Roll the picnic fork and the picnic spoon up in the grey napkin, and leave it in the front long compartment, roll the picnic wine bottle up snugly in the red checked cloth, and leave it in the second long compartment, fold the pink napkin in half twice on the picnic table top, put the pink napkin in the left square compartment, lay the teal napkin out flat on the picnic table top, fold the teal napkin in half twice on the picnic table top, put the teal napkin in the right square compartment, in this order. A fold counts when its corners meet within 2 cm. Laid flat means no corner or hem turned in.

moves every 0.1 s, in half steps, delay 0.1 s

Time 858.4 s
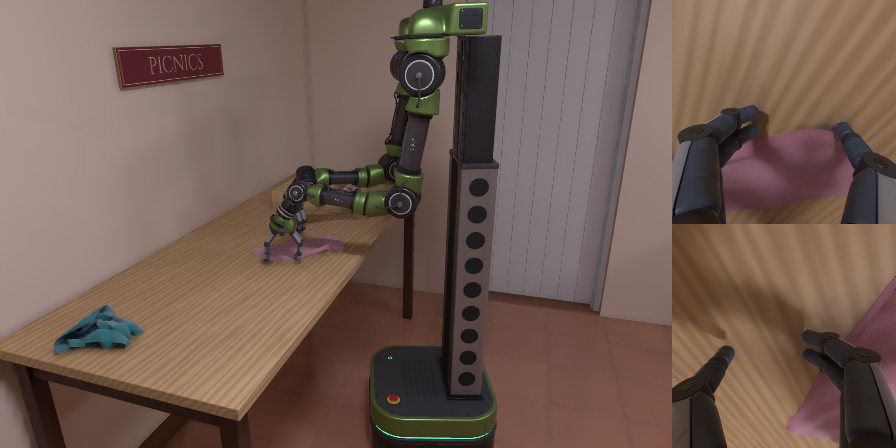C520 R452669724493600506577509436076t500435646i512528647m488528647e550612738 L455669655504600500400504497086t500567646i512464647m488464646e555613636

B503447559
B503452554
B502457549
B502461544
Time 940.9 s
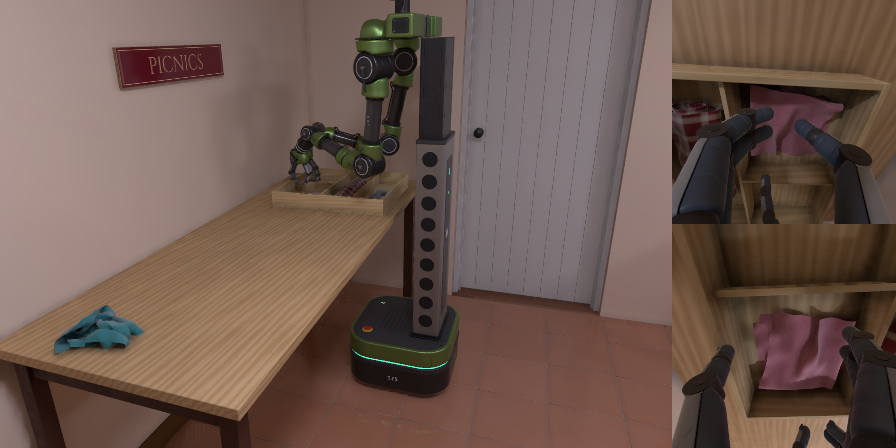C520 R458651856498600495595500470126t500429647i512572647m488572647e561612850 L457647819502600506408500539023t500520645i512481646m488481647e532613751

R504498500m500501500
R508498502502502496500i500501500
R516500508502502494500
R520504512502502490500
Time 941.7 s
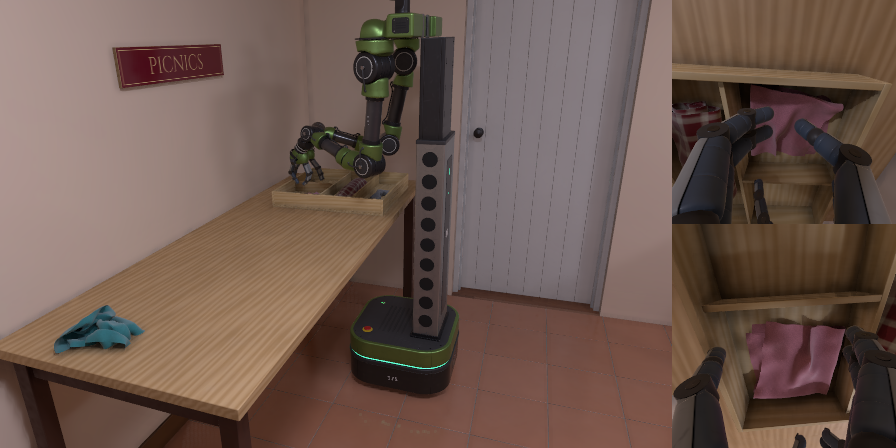C520 R463653859506600495594492468126t500425645i512574646m488574647e560612850 L457647819502600506408500539023t500520645i512481646m488481647e532613751

R512520506502502486500
R508526504500502490500
R504532500498500492500
R504538498498500494500
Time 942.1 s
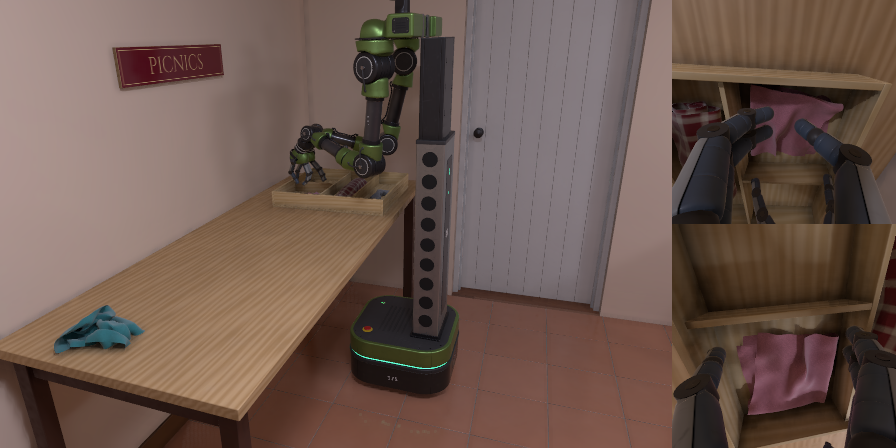C520 R465657860514599495593485466126t500425645i512574646m488574647e559612851 L457647819502600506408500539023t500520645i512481646m488481647e532613751

R502540498498500494500
R502536498
R502528498498500496500
hold
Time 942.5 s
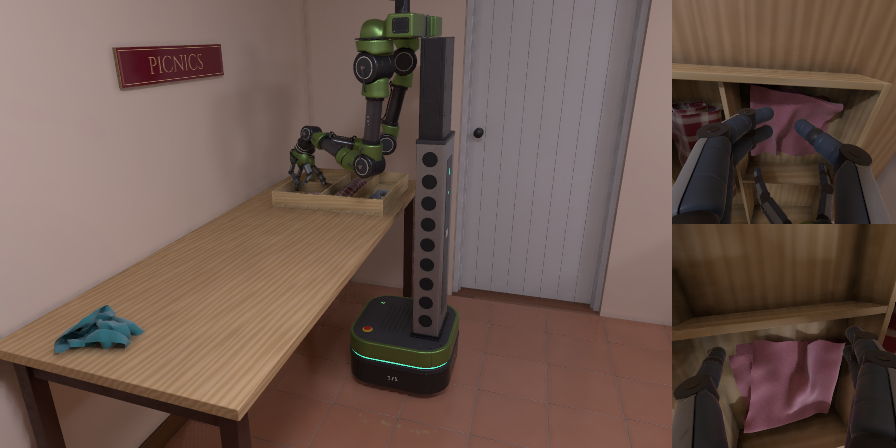C520 R465663860517598494593482467126t500425645i512574646m488574647e558612851 L457647819502600506408500539023t500520645i512481646m488481647e532613751

R502506500
hold
hold
R506500494
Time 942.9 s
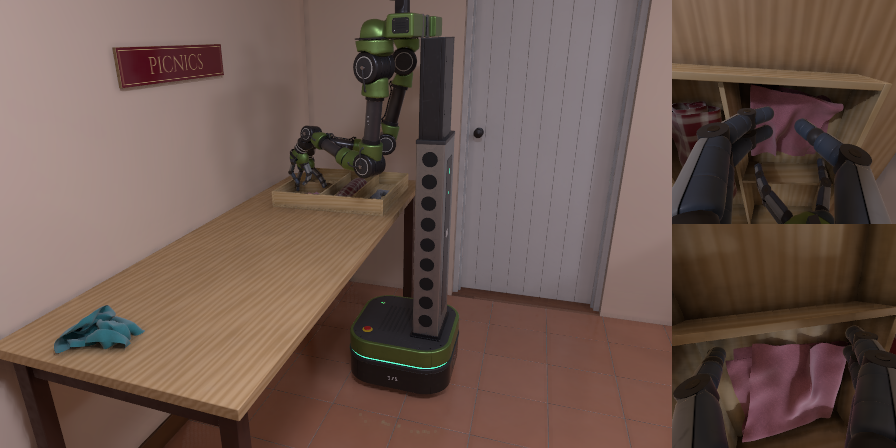C520 R465665860518598494592481467126t500425645i512574646m488574647e557612851 L457647819502600506408500539023t500520645i512481646m488481647e532613751

R510500490
R514500486
R514500486
R514500486
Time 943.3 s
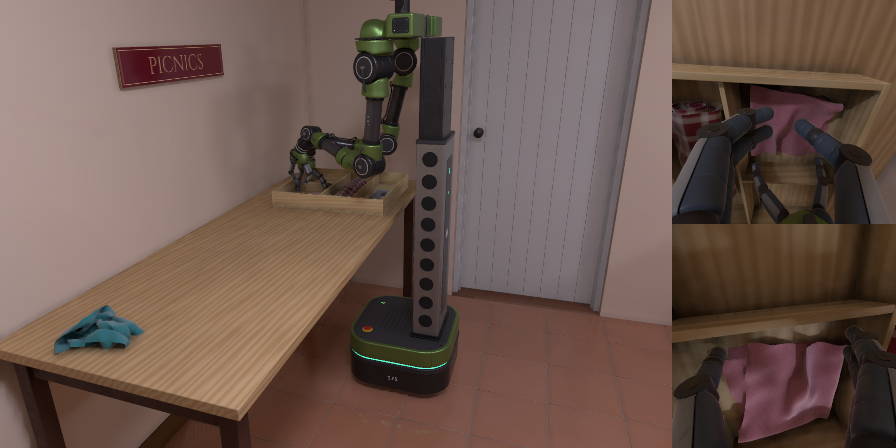C520 R466665858518598494592481467126t500425645i512574646m488574647e559612850 L457647819502600506408500539023t500520645i512481646m488481647e532613751

R512500488
R508502492
R506504494
R502508498
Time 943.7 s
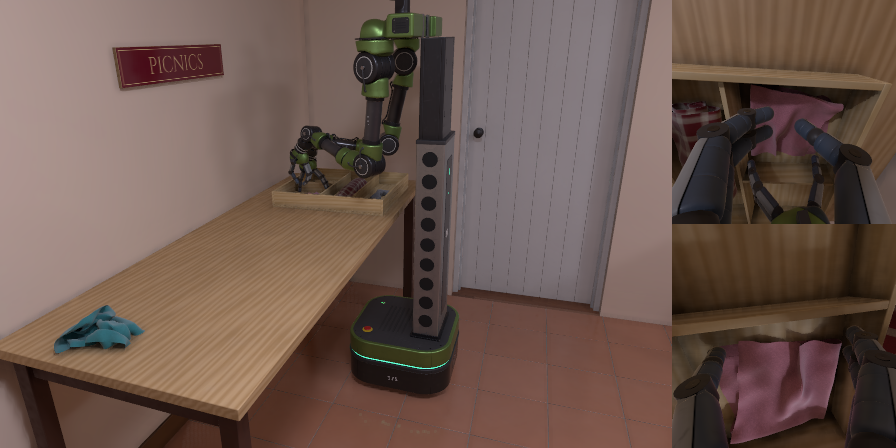C520 R468665857518598494592481467126t500425645i512574646m488574647e560612850 L457647819502600506408500539023t500520645i512481646m488481647e532613751

R502510498
hold
hold
hold
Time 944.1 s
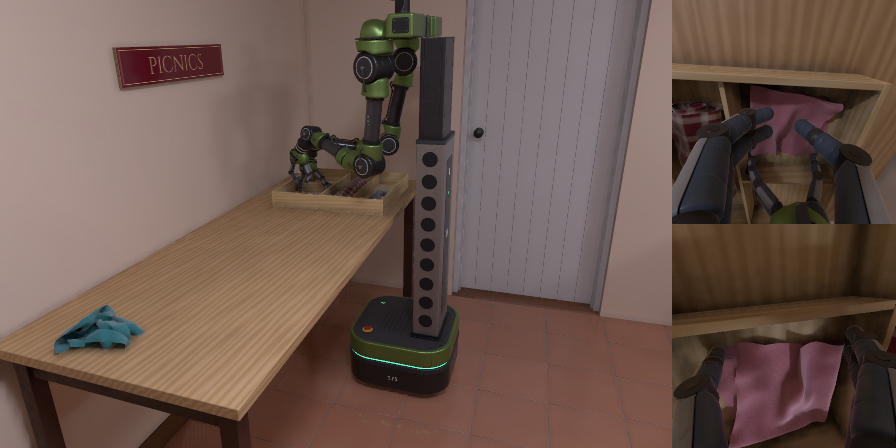C520 R468667856518598494592481467126t500425645i512574646m488574647e560612850 L457647819502600506408500539023t500520645i512481646m488481647e532613751

R502500500
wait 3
R502500498
R502502498
hold
R502502500
R502502500
hold
hold
Rt500501501
